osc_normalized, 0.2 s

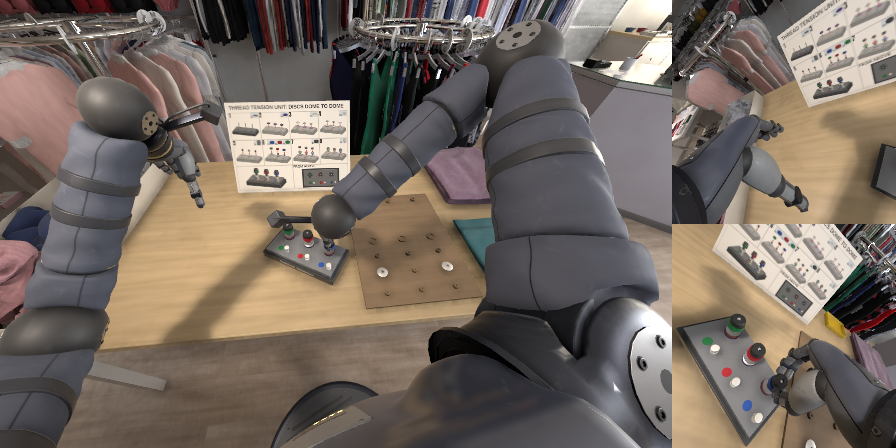R 444 -190 89, 0 0 -100, 88 -48 0, 19, tips 15 30 123, 23 64 124, 6 64 124, -10 40 62, -21 39 56. L 609 47 238, 0 0 -100, -100 0 0, 96, tips 15 12 123, 21 -106 124, 4 -106 125, -13 -107 122, -28 -104 102. Base. Camera 120 -37 545, 59 -32 -74, -47 -88 0

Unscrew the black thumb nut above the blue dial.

[-0.003, 0.002, 0.010, 0.000, 0.000, 0.000, 0.93, 0.001, 0.006, -0.005, 0.003, -0.008, -0.002, -0.001, -0.008, -0.002, 0.000, 0.000, -0.008, -0.003, 0.000, -0.010, 0.000, 0.000, 0.000, 0.000, 0.000, 0.000, -1.00, 0.000, 0.000, 0.000, 0.000, 0.000, 0.000, 0.000, 0.000, 0.000, 0.000, 0.000, 0.000, 0.000, 0.000, 0.000, 0.000, 0.000, 0.000]
